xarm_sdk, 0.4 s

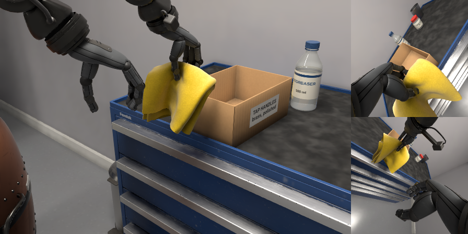R 428 -102 1082, 0 0 -100, 97 26 0, 45, tips 13 10 104, 17 68 105, 4 68 105, -10 69 102. L 562 85 1063, -6 -4 -100, -82 -56 7, 19, tips 10 -23 104, 17 -63 105, 5 -46 109, -11 -45 103. Camera 502 -615 1293, 5 90 -43, 100 -6 -2
right.set_servo_cartesian([428.0, -102.3, 1081.6, -179.9, 0.1, 105.0])
right.set_gripper_position(479)
right.move_thumb(12.7, 10.1, 104.2)
right.move_index(17.4, 68.0, 105.1)
right.move_middle(3.6, 68.3, 105.1)
right.move_ring(-10.4, 68.9, 102.3)
left.set_servo_cartesian([561.7, 84.6, 1063.2, 175.7, 0.2, -55.7])
left.set_gripper_position(197)
left.move_thumb(9.9, -23.1, 104.1)
left.move_index(17.3, -62.5, 105.1)
left.move_middle(5.1, -46.2, 109.1)
left.move_ring(-11.1, -45.5, 102.9)

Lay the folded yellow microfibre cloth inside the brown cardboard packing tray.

right.set_servo_cartesian([428.1, -101.5, 1081.6, -179.9, 0.0, 105.0])
right.set_gripper_position(476)
right.move_thumb(12.6, 9.9, 104.4)
right.move_index(17.4, 68.1, 105.1)
right.move_middle(3.8, 68.2, 105.1)
right.move_ring(-10.0, 68.6, 101.9)
left.set_servo_cartesian([623.0, 120.5, 1038.3, 180.8, 0.0, -52.0])
left.set_gripper_position(34)
left.move_thumb(13.8, -40.4, 98.8)
left.move_index(17.3, -61.9, 105.1)
left.move_middle(3.9, -33.0, 102.3)
left.move_ring(-10.9, -44.2, 102.4)
